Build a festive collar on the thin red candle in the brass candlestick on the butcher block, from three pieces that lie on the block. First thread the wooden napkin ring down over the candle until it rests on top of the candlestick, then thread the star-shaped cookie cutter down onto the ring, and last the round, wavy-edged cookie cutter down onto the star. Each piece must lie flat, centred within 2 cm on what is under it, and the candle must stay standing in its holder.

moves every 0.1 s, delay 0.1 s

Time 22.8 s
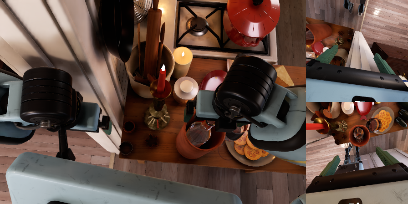C572 R538648285500600500600500491110e594629247 L464648281500600500400500508110e397630271

hold
R504500500 L501502500500497500500e498497497
R510500499e506499493 L502505499501493499500e496495495
R519500498e511496485 L504511497502486499500e494497496
R527499497e515495479 L507517495503478498500e494498496
R534499496e518499479 L509521494504472497500e494497496
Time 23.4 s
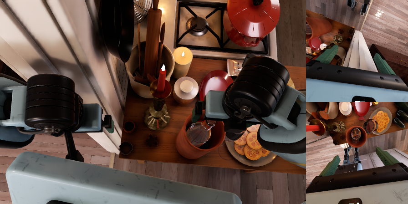C572 R544648285500600500600500491110e597629243 L466652280501600502400501492110e396629269

R538500495e520505480 L510524494504469497500e496497496
R538499496e518504479 L511525493504468497500e499494495
R535502498e514503482 L511527492504468497500e501494496
R529499498e510500483 L511524492505467497500
R521500498e507500488 L511525492505466497500
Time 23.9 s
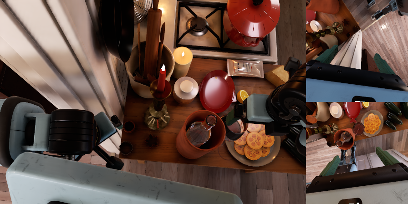C572 R564648283500600500600500491110e607630232 L472665276502599512422509438110e394626267

R512500499e504500493 L510526493504466497500
L509524494505468496500
L508526495504468495500
L508524496505467495497
L508524497505468494500e515489494
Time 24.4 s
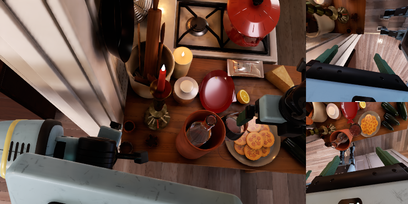C572 R568648283500600500600500491110e609630229 L477680273498598521475520405110e400621265

L508525498506468493494
L507526499507468493504e518498503
L507526501507469493490e520503507
L508528504508469492500e523500503
L507528506510469491492e527496500
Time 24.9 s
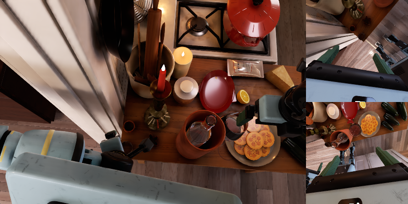C572 R568648283500600500600500491110e609630229 L481694273494595531537531412100e410618265

L507527506511470491500e530494498
R500499499 L507528507512470491495e536495496
L506530509512471491500
L506527513514471490494
L505526515515471491500
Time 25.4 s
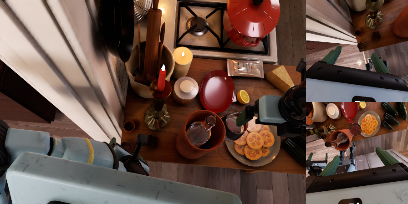C572 R568648283500600500600500491110e609630229 L484709277488588545579536450091e429617265

L505527515516471491500e541518506
L504519511512480493500e523526516
L502509506505491497500e501525520
L500502502501498499500e491522519
Le489523519
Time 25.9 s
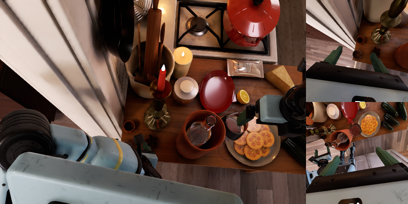C572 R568649283500600500600500491110e609629229 L486720283477579557595532494085e443626270

Le489520516
L501508504504494498493e502523514
Re500501502 L503520513511483494500e519527509
L505525518517476492493e529530505
L504528518519474491500
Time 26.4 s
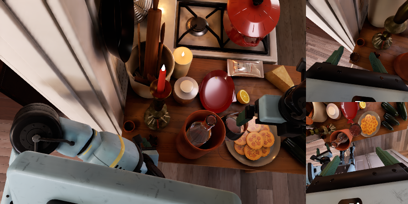C572 R568648283500600500600500491110e609630229 L487725287472574561596526513072e443640278

L503529516519476491494
L502525515517479492500e521537504
L502519513513483494500e512536505
L501513509509489496500e507524503
L501504505506494498500e505508499
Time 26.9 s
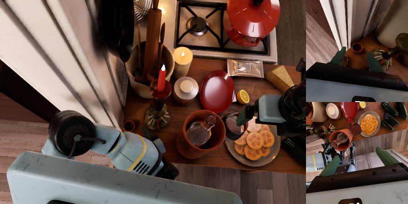C572 R568648283500600500600500491110e609630229 L488738295454559567584503555065e455659280

L500503500
L500500501500500500503
hold
L500500500500500500497
hold
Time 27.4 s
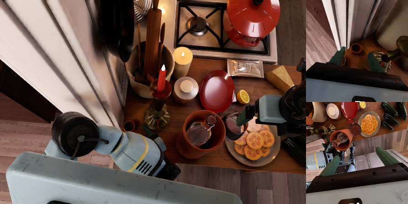C572 R568648283500600500600500491110e609630229 L488739296453557567582500557068e457661280

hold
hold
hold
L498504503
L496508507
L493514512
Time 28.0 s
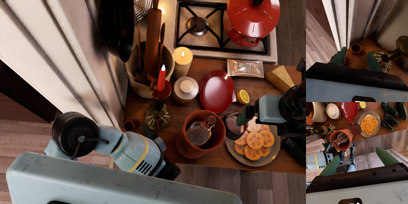C572 R568648283500600500600500491110e609630229 L488739296453557567582500557063e457661280

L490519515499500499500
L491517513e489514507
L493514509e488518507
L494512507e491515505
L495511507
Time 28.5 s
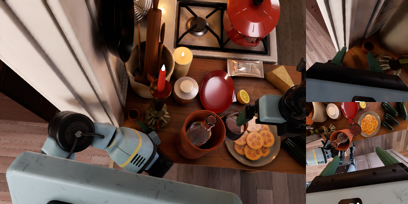C572 R568648283500600500600500491110e609630229 L484748302453558567582500558063e452668283

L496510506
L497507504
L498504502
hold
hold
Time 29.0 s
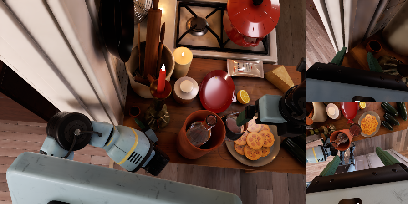C572 R568648283500600500600500491110e609630229 L482752305453558567582500557063e450671284

L501496499
L502491498501501500497
L504483499502504501507
L507479503502507502500
L510487513503512502500
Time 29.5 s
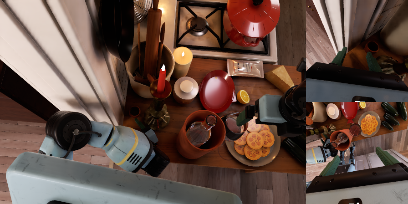C572 R568648283500600500600500491110e609630229 L483748305455557569583499555060e450669284

L511498522505516502500e494502502
L511503524505516502500e492508504
L509505522504514502500e492509504
L505506516503509501500e492510504
L501507510502504500500e493510503
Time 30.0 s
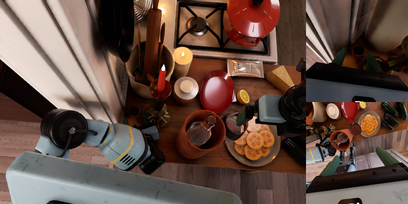C572 R568648283500600500600500491110e609630229 L488746315472550582595500532060e447668285

L498509507501502500500
L497509506
L498508505
L499507504
hold
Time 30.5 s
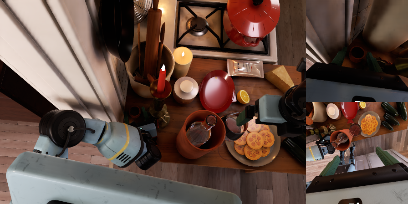C572 R568648283500600500600500491110e609630229 L487751319476548584596500528060e445672286

L500501501
L500500500
hold
L500500500500500500494
hold
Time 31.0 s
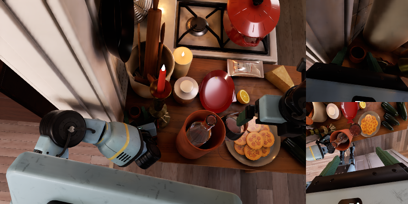C572 R568648283500600500600500491110e609630229 L487752320476548584596500528059e445673286

L500500500500500500494
hold
L500500500500500500494
hold
L500500500500500500494
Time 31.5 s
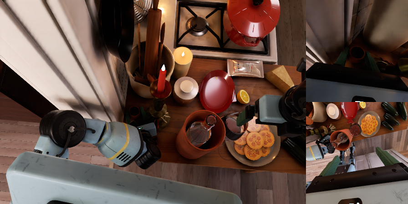C572 R568648283500600500600500491110e609630229 L487752320476548584596500528048e445673286

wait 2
L501496497
L502490492
L504481485
L505473480
L507464479
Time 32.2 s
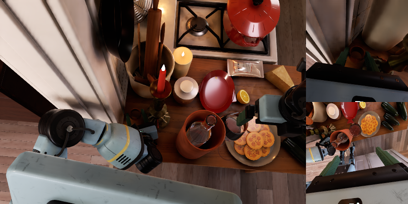C572 R568648283500600500600500491110e609630229 L489745315476548584596500527048e445670286

L509458479500501500500e502471495
L510453480500503501500
L511450482500503501500
L511450484500503500500e501461489
L511449485500503500500e502454484
